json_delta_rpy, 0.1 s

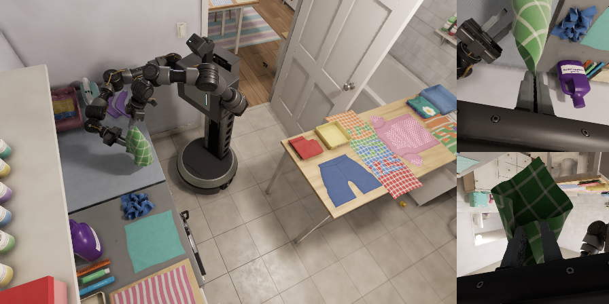R 618 -49 1041, -35 90 -26, -88 -41 -23, 22. L 606 16 1240, 46 -8 -88, 39 91 12, 2. Base. Camera 982 812 2238, -48 -30 -83, -63 77 9

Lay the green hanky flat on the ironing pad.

{"right": {"position": {"x": -1.2, "y": 3.0, "z": -0.8}, "rotation": {"roll": -1.7, "pitch": -0.6, "yaw": 1.3}}, "left": {"grip": 0.03}}
